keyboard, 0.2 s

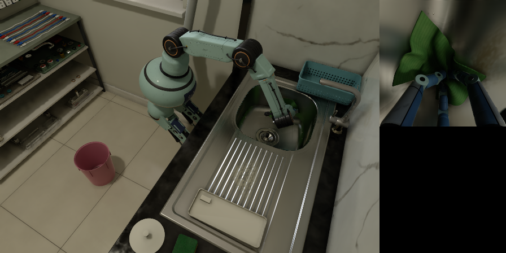R 526 1000 950, 39 53 75, 40 -83 38, 6, tips 0 0 146, 8 13 147, -14 10 142. Base. Camera 1714, -1 77 64, 100 1 0

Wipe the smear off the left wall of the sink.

> d10 r12 s5 z8
